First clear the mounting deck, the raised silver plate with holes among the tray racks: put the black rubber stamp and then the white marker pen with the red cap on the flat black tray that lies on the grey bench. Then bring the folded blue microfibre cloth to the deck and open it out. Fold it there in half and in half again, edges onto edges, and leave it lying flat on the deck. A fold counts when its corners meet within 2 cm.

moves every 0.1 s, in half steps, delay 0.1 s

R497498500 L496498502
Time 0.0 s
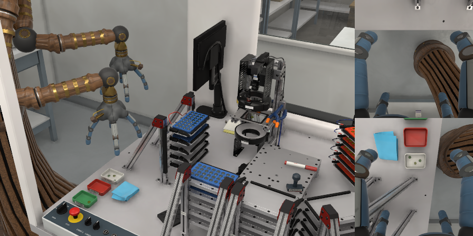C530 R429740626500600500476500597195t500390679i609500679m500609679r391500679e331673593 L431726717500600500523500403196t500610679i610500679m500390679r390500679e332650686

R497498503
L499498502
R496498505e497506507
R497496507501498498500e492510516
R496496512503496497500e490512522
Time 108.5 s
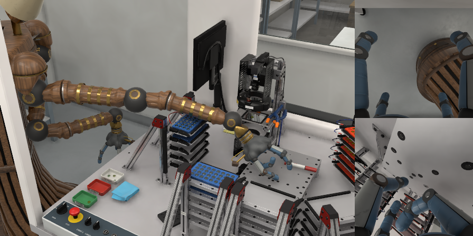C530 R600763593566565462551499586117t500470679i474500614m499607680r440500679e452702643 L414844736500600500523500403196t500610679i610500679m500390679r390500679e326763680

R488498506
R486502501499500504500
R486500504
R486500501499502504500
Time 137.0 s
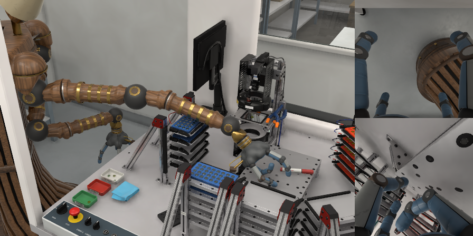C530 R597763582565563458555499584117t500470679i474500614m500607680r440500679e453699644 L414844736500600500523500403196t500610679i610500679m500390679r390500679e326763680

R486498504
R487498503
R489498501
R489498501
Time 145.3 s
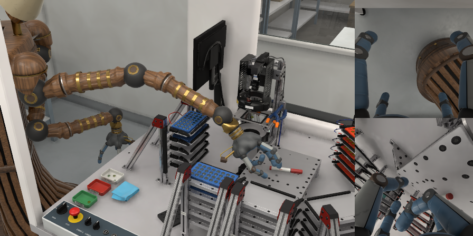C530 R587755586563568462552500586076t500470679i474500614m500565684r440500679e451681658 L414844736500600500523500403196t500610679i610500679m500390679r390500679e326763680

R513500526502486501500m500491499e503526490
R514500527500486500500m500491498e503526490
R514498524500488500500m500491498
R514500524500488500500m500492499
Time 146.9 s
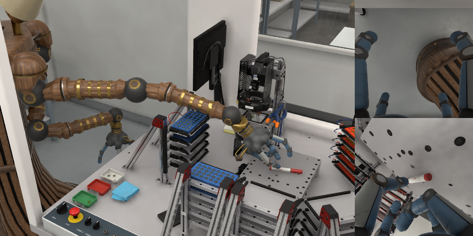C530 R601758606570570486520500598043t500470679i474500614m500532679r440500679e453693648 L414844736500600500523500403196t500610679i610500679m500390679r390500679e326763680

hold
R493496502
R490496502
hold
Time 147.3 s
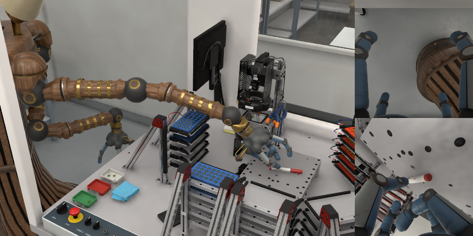C530 R601758605570570486520500598040t500470679i474500614m500530679r440500679e453693648 L414844736500600500523500403196t500610679i610500679m500390679r390500679e326763680

hold
hold
hold
R497510500
R500524500
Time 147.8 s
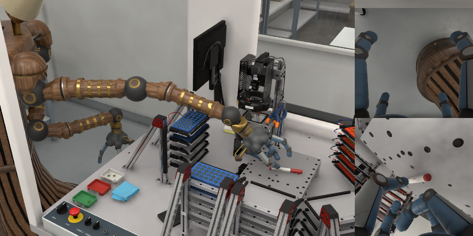C530 R601758606570570486520500598040t500470679i474500614m500530679r440500679e453692648 L414844736500600500523500403196t500610679i610500679m500390679r390500679e326763680

R497530500
R496522502
R495514503
R493512502
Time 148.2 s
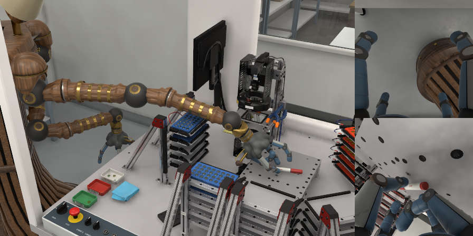C530 R602764605570570486520500598040t500470679i474500614m500530679r440500679e453698645 L414844736500600500523500403196t500610679i610500679m500390679r390500679e326763680

hold
hold
Rm500496500
Rt500504501
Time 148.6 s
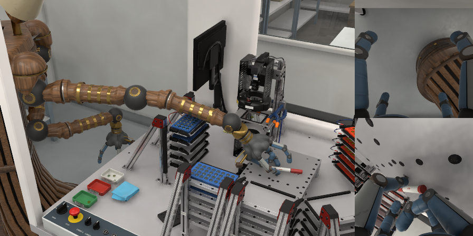C530 R602766605571569486520500598040t500470678i474500614m500530679r440500679e453700644 L414844736500600500523500403196t500610679i610500679m500390679r390500679e326763680

Rt500507500m501496500
R493500502m501496500
Rt500503499m500496500
Rm500496500
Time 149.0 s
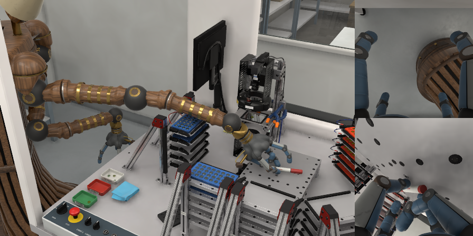C530 R602766605571569486520500598029t500476679i474500614m500525679r440500679e452701644 L414844736500600500523500403196t500610679i610500679m500390679r390500679e326763680

Rm501496500
Rm502496500
Rm503496500
Rt500501500m503495499
Rt500503500
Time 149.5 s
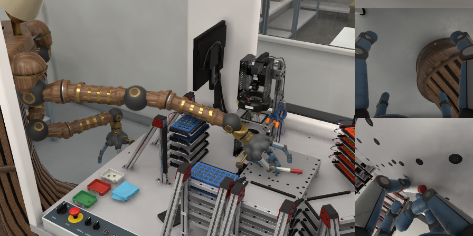C530 R602766605571569486520500598024t500476678i474500614m499520679r440500679e452701643 L414844736500600500523500403196t500610679i610500679m500390679r390500679e326763680

hold
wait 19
R492498501
hold
hold
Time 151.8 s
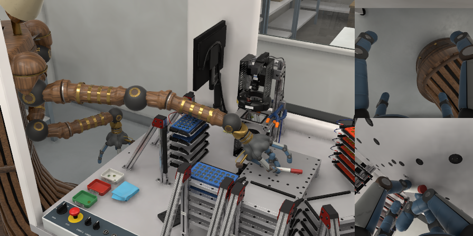C530 R602766605571569486520500598018t500479678i474500614m500516678r440500679e452701643 L414844736500600500523500403196t500610679i610500679m500390679r390500679e326763680

Rt500507499m500492495
hold
hold
Rt500503499m500494497
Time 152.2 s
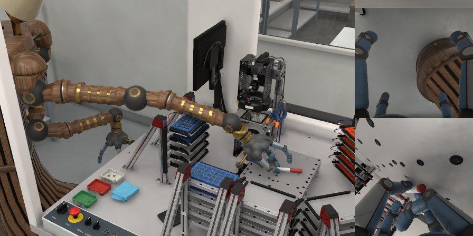C530 R602766605570569486520500598012t500482679i474500614m500514677r440500679e452701643 L414844736500600500523500403196t500610679i610500679m500390679r390500679e326763680

hold
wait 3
Rm499495497
Rt500504498
Rm500495497
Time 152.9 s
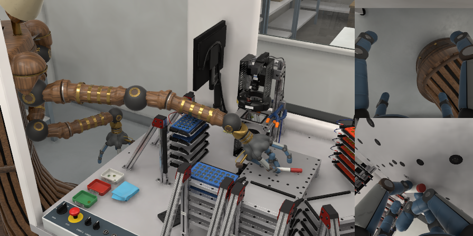C530 R602766605570569485520500598012t500482679i474500614m500514677r440500679e452701643 L414844736500600500523500403196t500610679i610500679m500390679r390500679e326763680

Rm500495498
R492496504
R487492503
R481486505
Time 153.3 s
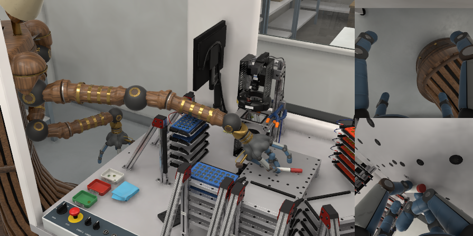C530 R602766605570569486520500598012t500482679i474500614m500514677r440500679e453700644 L414844736500600500523500403196t500610679i610500679m500390679r390500679e326763680

R475478508500500503500
R474472510501500506500
R473472504501500506500
R473474504502500507500
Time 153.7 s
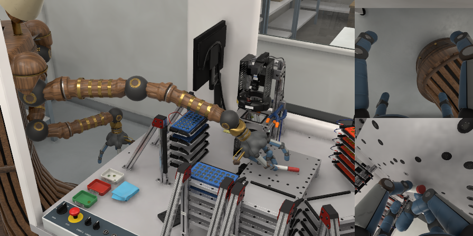C530 R599762606569571486520500598012t500482679i474500614m500514677r440500679e453692651 L414844736500600500523500403196t500610679i610500679m500390679r390500679e326763680

R476476504502500507500
R481478505501500506500
R486488504
hold
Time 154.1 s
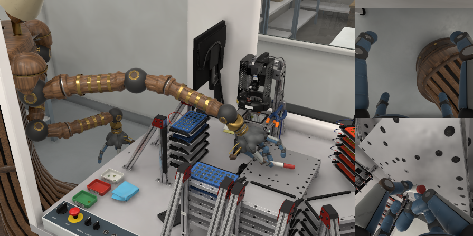C530 R594758607566574487519500598012t500482679i474500614m500514677r440500679e452685655 L414844736500600500523500403196t500610679i610500679m500390679r390500679e326763680

hold
hold
hold
R496494502
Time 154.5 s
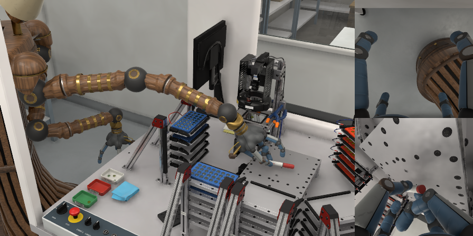C530 R594758607566574487520500598012t500482679i474500614m500514677r440500679e452684655 L414844736500600500523500403196t500610679i610500679m500390679r390500679e326763680

R496490502 L497496500
R496480502e500498490 L497484500e504486501
R496466502e502482488 L499468502e504470501
R494452501e502472491 L499454502e504460501
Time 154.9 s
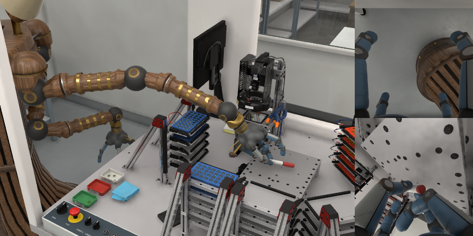C530 R594755607566574487520500598012t500482679i474500614m500514677r440500679e452683655 L414842736500600500523500403196t500610679i610500679m500390679r390500679e326762680

R494446501e502470491 L499450502e506458499
R496450502e502472491 L499452502e506458499
R496456502e503474490 L499460502e504460501
R496460502e503474490 L497462500e504460501
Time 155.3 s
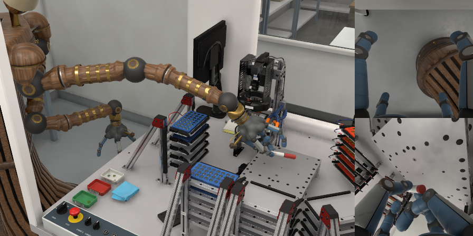C530 R594746607566574487520500598012t500482679i474500614m500514677r440500679e452673655 L414832736500600500523500403196t500610679i610500679m500390679r390500679e326752679

R496458502e502474491 L497460500e504460501
R496454502e502472491 L499458502e504460501
R493456502e502472488 L499460502e506460502
R494466501e502478488 L499468502e505464504
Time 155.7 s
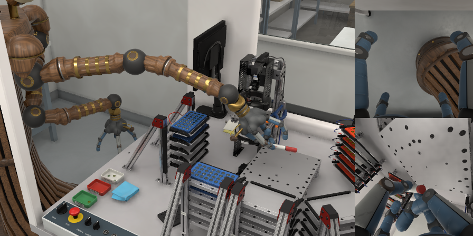C530 R594736607566574487520500598012t500482679i474500614m500514677r440500679e452664655 L414822736500600500523500403196t500610679i610500679m500390679r390500679e326743679

R496482502e502494488 L497484500e503478505
R496494502
L499498502
hold
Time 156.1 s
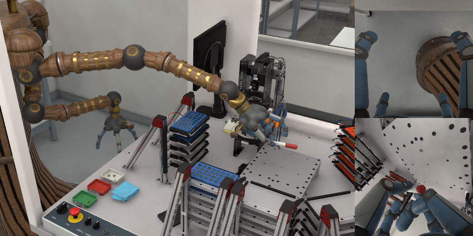C530 R594733607566574487520500598012t500482679i474500614m500514677r440500679e452659655 L413820736500600500523500403196t500610679i610500679m500390679r390500679e326738680

hold
R474490494499496502500
R449486487499494504500e497472526
R427480479498492506500e493460538
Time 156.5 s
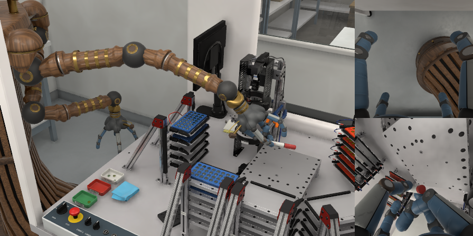C530 R591733606565575488518501598012t500482679i474500614m500514677r440500679e452657656 L414819736500600500523500403196t500610679i610500679m500390679r390500679e326738680

R412480475498488509500e491462536
R406480470497486510500e489462530
R404480469497486510500e489470527
R402480469498486512500e491476521
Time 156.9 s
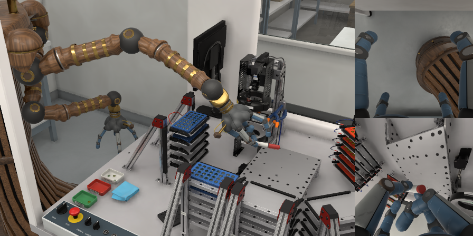C530 R572729600562578492509503600012t500482679i474500614m500514677r440500679e449645666 L414819736500600500523500403196t500610679i610500679m500390679r390500679e326738680

R402480469498486512500e492484519
R404478469497486510500e493480512
R403482467498486512500e494488508
R403480467498488512500e497496507
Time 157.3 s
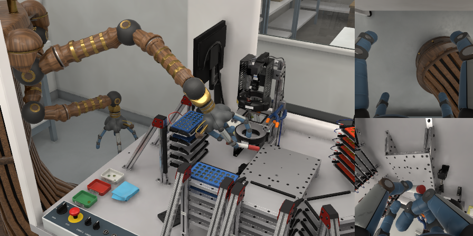C530 R551725592557582497498505600012t500482679i474500614m500514677r440500679e446638671 L414819736500600500523500403196t500610679i610500679m500390679r390500679e326738680

R403482470498490512500e500506510
R403484470498490512500e502508507
R403488470500490513500e501504498
R402490469501494511500e506516499
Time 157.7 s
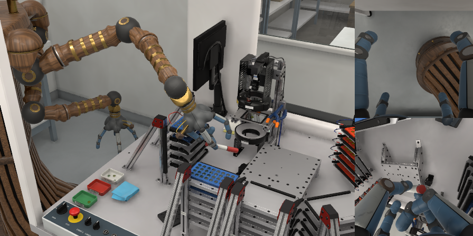C530 R530722585551586500490506599012t500482679i474500614m500514677r440500679e445636675 L414819736500600500523500403196t500610679i610500679m500390679r390500679e326738680

R402490469501496511500e507518498
R403494470501496511500e503500487
R403502467501498511500
R407520463501502508500
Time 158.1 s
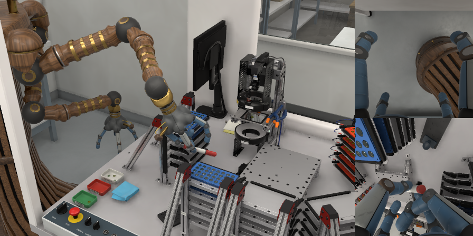C530 R509721578545589502486505599012t500482679i474500614m500514677r440500679e445636675 L414819736500600500523500403196t500610679i610500679m500390679r390500679e326738680

R415538462501504506500
R429556460499506502500
R442568461498510499500
R446576462497512497500
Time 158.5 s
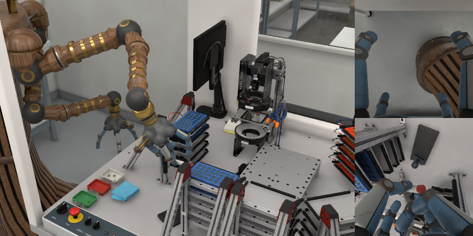C530 R493729571543590501489505599012t500482679i474500614m500514677r440500679e446638670 L413819736500600500523500403196t500610679i610500679m500390679r390500679e326738680

R448578463497510497500
R449578464498510496500
R454578465498512496500
R470578473502512494500
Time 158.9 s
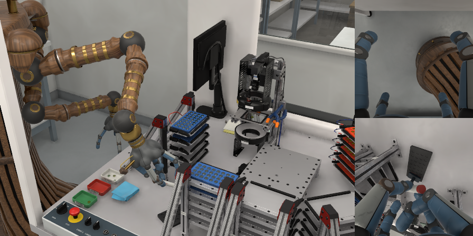C530 R481750561545589495498506600012t500482679i474500614m500514677r440500679e450647662 L414819736500600500523500403196t500610679i610500679m500390679r390500679e326738680

R490576484506510492500
R503560493506506492500
R508538499505504494500
R505516504
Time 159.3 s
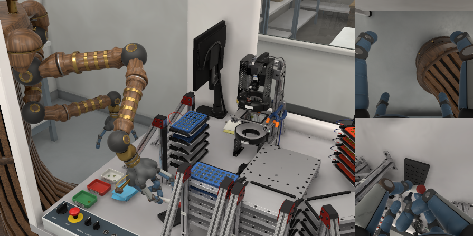C530 R480765557549587496505502600012t500482679i474500614m500514677r440500679e452657654 L414819736500600500523500403196t500610679i610500679m500390679r390500679e326738680

R499502504501502498500
hold
R497496500500500500500
R500500500
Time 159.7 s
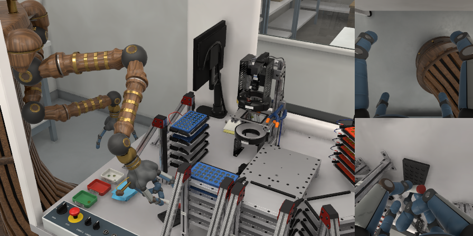C530 R481766557550586497506500600012t500482679i474500614m500514677r440500679e452659653 L414819736500600500523500403196t500610679i610500679m500390679r390500679e326738680

R507510501
R513522500
R514528501
R513528503
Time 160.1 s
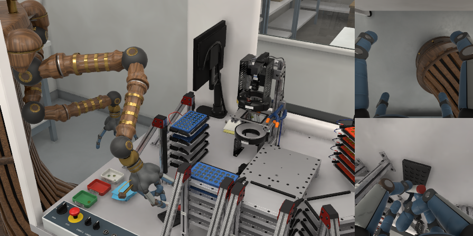C530 R483770557550587497506500600012t500482679i474500614m500514677r440500679e452661652 L414819736500600500523500403196t500610679i610500679m500390679r390500679e326738680

R509524502
R502520501
R497518500
R496516502
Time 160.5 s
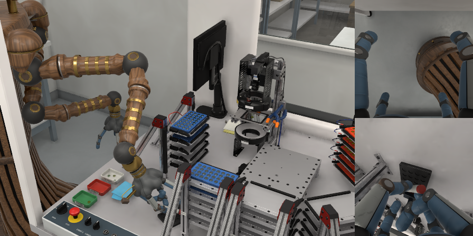C530 R485776557550587497505500600012t500482679i474500614m500514677r440500679e453665652 L414819736500600500523500403196t500610679i610500679m500390679r390500679e326738680

R496516502
R494518501
R494516501
R494512501
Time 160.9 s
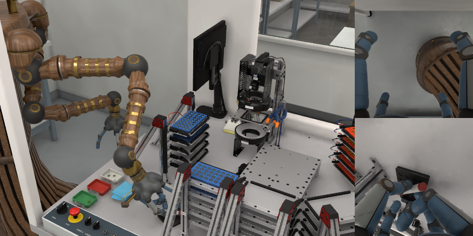C530 R484781557550587497505500600012t500482679i474500614m500514677r440500679e453668651 L414819736500600500523500403196t500610679i610500679m500390679r390500679e326738680

R496508502
R496508502
hold
hold
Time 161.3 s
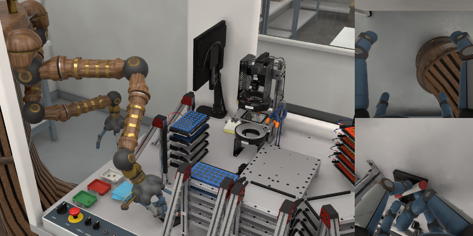C530 R484783557550587497505500600012t500483679i474500614m500514677r440500679e453670650 L414819736500600500523500403196t500610679i610500679m500390679r390500679e326738680

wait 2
R499498502
R500498503
R500498503
hold
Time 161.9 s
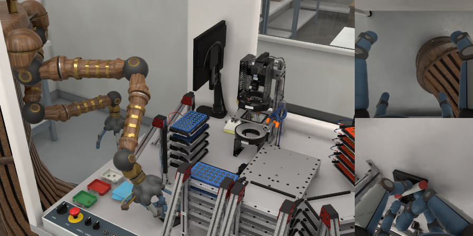C530 R484783557550587497505500600012t500483679i474500614m500514677r440500679e453671650 L414819736500600500523500403196t500610679i610500679m500390679r390500679e326738680

R499498502
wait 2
R497498500
R497500500
R499502502
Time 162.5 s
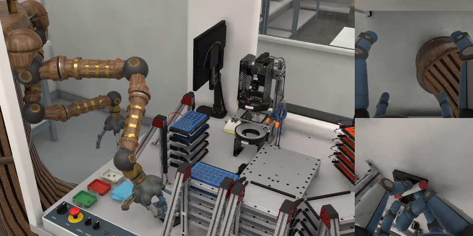C530 R484784557550587497505500600012t500483679i474500614m500514677r440500679e453671650 L414819736500600500523500403196t500610679i610500679m500390679r390500679e326738680

hold
hold
Rt500495499m500504500
hold
Rt500494500
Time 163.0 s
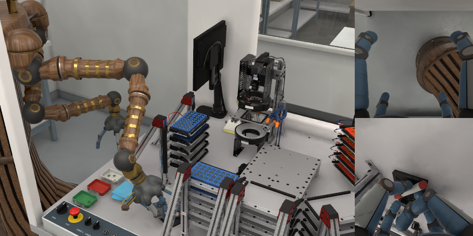C530 R484784557550587497505500600013t500482678i474500614m500514677r440500679e453671650 L414819736500600500523500403196t500610679i610500679m500390679r390500679e326738680

Rt500494500m500504500
Rt500494500m500504500
Rt500494500m500504500
Rt500494500m500504500
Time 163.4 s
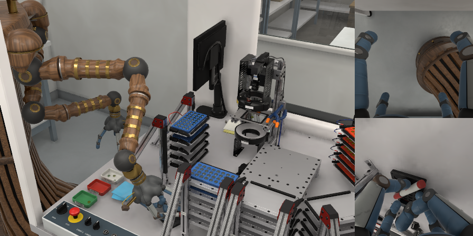C530 R485784557550587497505500600024t500476677i474500614m500519677r440500679e453671650 L414819736500600500523500403196t500610679i610500679m500390679r390500679e326738680

Rt500493500m500504500
Rt500492501m500504500
Rt500491502m500504500
Rt500493503m500504499
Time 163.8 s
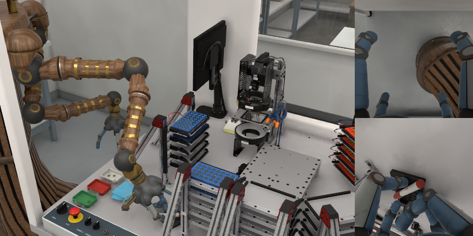C530 R485784557550587497506500600036t500468676i474500614m500524676r440500679e453671650 L414819736500600500523500403196t500610679i610500679m500390679r390500679e326738680

Rt500498503m500504499
R497494500t500500501i514500530m500507503r502500500
R497478500t500503500i559500565r508500500e500484497
R499456502t500503500i557500558r512500500e499468504
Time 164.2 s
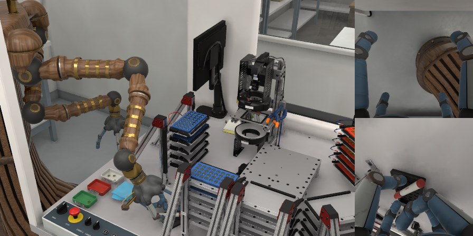C530 R484783557550587497506501600045t500465679i476500621m500529676r440500679e453671650 L414819736500600500523500403196t500610679i610500679m500390679r390500679e326738680

R493438505502502501500t500502500r512500500e498462509
R487434513502504504500r512500500e496454517
R473438524504508511500r512500500e495448532
R456448539508514519500r512500500e495458545
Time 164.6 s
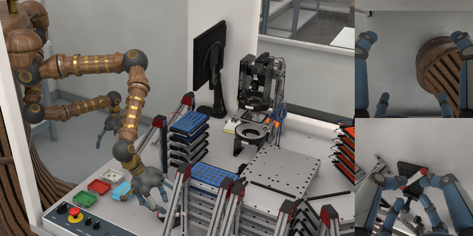C530 R483772558549587496507500600046t500467679i531500678m500532679r454500679e452662653 L414819736500600500523500403196t500610679i610500679m500390679r390500679e326738680

R447454547510518523500t500502499i498500499m500498499r501500499e492458551
R443458551510520526500t500506498i492500497m500492497r503500498
R442468553509522528500t500499500i501500500m500501500r504500500
R442478556509522528500t500498501m500503501
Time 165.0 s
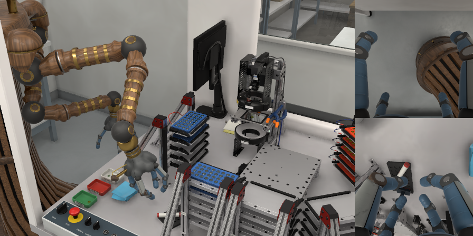C530 R472762568534594497521496598041t500470678i530500678m500530678r462500678e450651664 L414819736500600500523500403196t500610679i610500679m500390679r390500679e326738680

R446496560510520523500
R449510559506520521500
R452524562505520519500
R455532564505520519500
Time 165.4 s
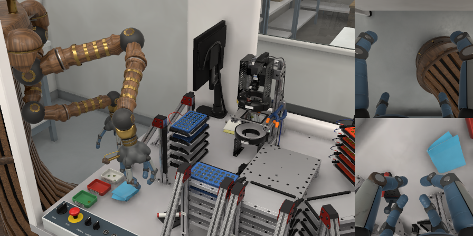C530 R460761580517599498537496593045t500468679i533500678m500532679r467500679e448648677 L414819736500600500523500403196t500610679i610500679m500390679r390500679e326738680

R457536563505520517500
R459534560503518515500
R464528551503514513500
R474520535502512510500
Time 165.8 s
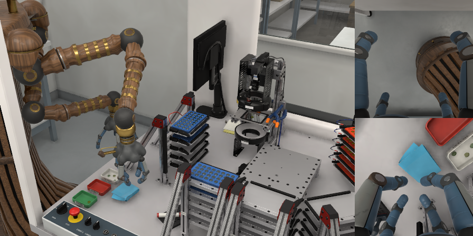C530 R451768592506600499550498587045t500468679i533500678m500533679r467500679e445653688 L414819736500600500523500403196t500610679i610500679m500390679r390500679e326738680

R486510520
hold
hold
hold
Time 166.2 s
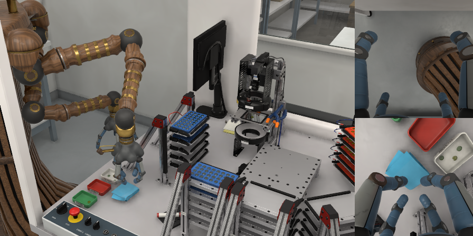C530 R447772599500600500556500583045t500468679i533500678m500533679r467500679e444654692 L414819736500600500523500403196t500610679i610500679m500390679r390500679e326738680

R497512500
R497526500
R499532502
R499532502
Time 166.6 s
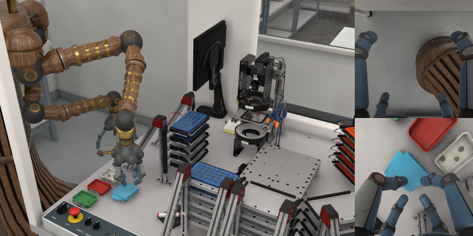C530 R446774598500600500556500583045t500468679i533500678m500533679r467500679e445657691 L414819736500600500523500403196t500610679i610500679m500390679r390500679e326738680

R497528503
R496522502
R496512502
hold
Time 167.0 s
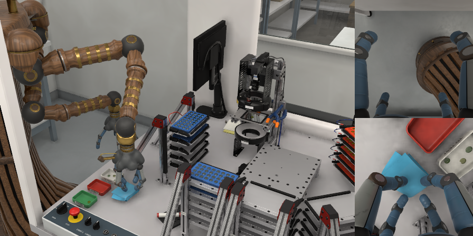C530 R447782599500600500556500583045t500468679i533500678m500533679r467500679e446661690 L414819736500600500523500403196t500610679i610500679m500390679r390500679e326738680

R499498502
hold
Ri500500501
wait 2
R497500500i500499500
hold
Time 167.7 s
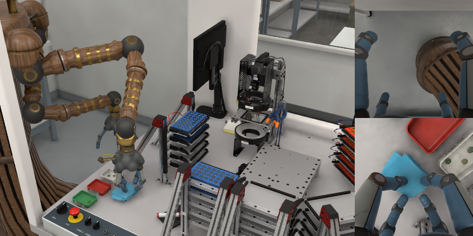C530 R447782599500600500556500583045t500468679i533500679m500533679r467500679e446662690 L414819736500600500523500403196t500610679i610500679m500390679r390500679e326738680

hold
hold
R499500502t500499500
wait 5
Rt500502500i498501500m500498500r502500500
Rt500504500i495500500m500495500r504500500
R497500500t500504500r504500500
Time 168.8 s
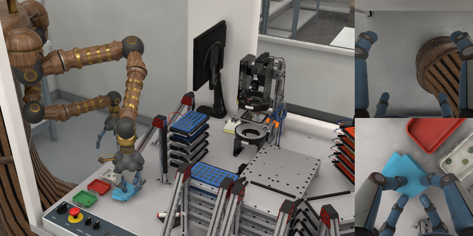C530 R447783598500600500556500583044t500468679i532500679m500532679r468500679e446662690 L414819736500600500523500403196t500610679i610500679m500390679r390500679e326738680

Rt500505500i495500500m500495500r504500500
R497500503t500505500i494500500m500495500r505500500
R497500503t500505500i494500500m500495500r505500500
Rt500505500i494500500m500495500r505500500
